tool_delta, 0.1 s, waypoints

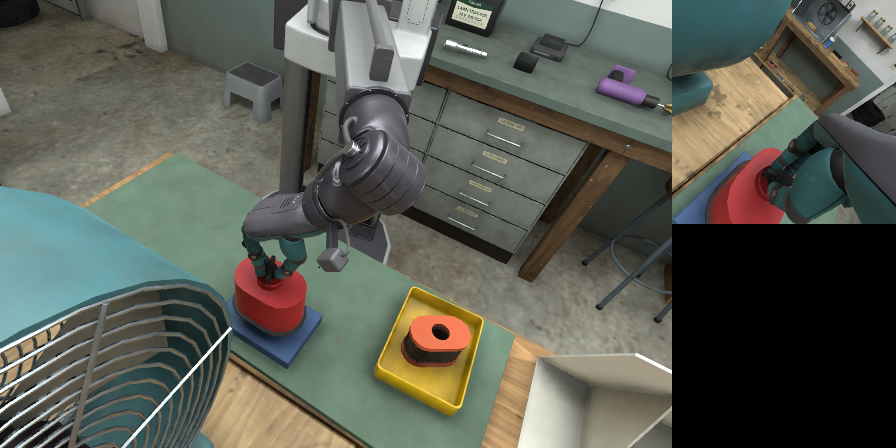R -29 455 352, 0 100 0, -94 0 34, 9, tips 15 35 122, 23 59 122, 6 59 123, -8 29 64, -17 31 56. Camera 610, 9 71 70, 99 -13 0

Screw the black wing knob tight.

R500501499500500509491t502516494i499495499m499493497r500500499l500500500
